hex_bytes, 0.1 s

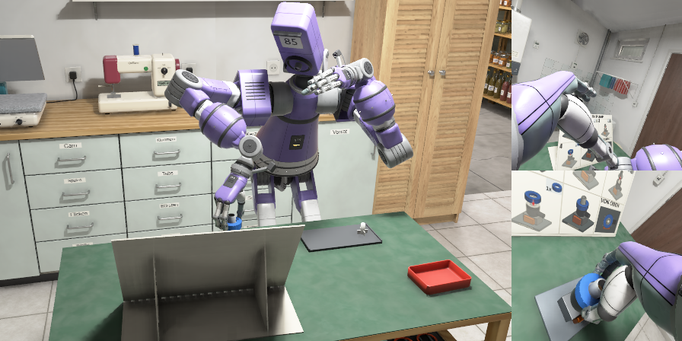R -59 730 1369, 0 100 0, -62 0 -78, 52, tips 15 11 124, 23 79 125, 6 79 125, -10 42 56. L 159 363 1502, -87 41 -28, -8 44 90, 96, tips 15 12 123, 21 -106 124, 4 -106 125, -13 -107 122. Base. Camera 1650, 1 38 92, 100 -2 0

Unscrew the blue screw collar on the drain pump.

8077FA7FF8047F557B9AF800800800800800800800800800800800800800800800800800800000800800800800800800800800800800800800800800800
